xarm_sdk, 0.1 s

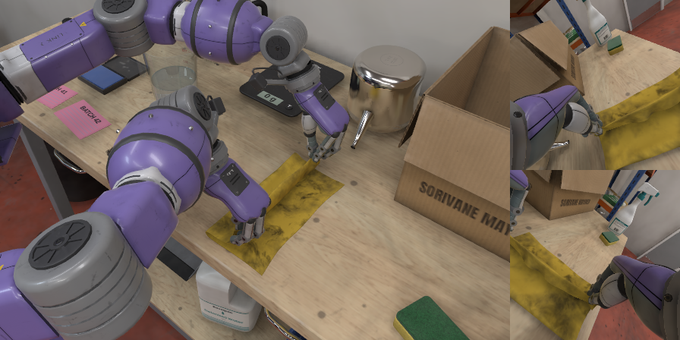R 531 28 958, -7 6 -100, 79 -60 -9, 0, tips 14 42 125, 22 50 126, 4 50 125, -12 47 122. L 679 190 960, -6 5 -100, -79 61 8, 0, tips 15 -40 126, 21 -50 125, 8 -49 127, -12 -47 122. Camera 515 -460 1572, 5 71 -70, 100 -8 -1
right.set_servo_cartesian([530.8, 28.3, 958.4, -175.0, -0.3, 52.8])
right.set_gripper_position(0)
right.move_thumb(14.3, 41.6, 124.8)
right.move_index(22.2, 49.8, 125.5)
right.move_middle(4.0, 50.2, 125.2)
right.move_ring(-12.5, 47.3, 122.0)
left.set_servo_cartesian([679.2, 190.3, 959.6, 175.5, 0.1, -128.0])
left.set_gripper_position(0)
left.move_thumb(15.2, -40.0, 126.1)
left.move_index(21.2, -49.6, 125.4)
left.move_middle(7.9, -49.5, 126.5)
left.move_ring(-12.5, -47.0, 122.0)

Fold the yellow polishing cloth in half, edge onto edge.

right.set_servo_cartesian([530.7, 27.3, 956.4, -175.1, -0.3, 52.8])
right.move_thumb(19.2, 72.6, 109.5)
right.move_index(18.7, 31.1, 116.9)
right.move_middle(4.7, 41.7, 120.9)
right.move_ring(-12.5, 47.2, 122.1)
left.set_servo_cartesian([681.1, 189.0, 958.6, 175.5, 0.1, -128.0])
left.move_thumb(18.7, -75.9, 110.0)
left.move_index(18.7, -30.6, 116.6)
left.move_middle(4.9, -37.8, 119.8)
left.move_ring(-12.5, -46.9, 122.0)
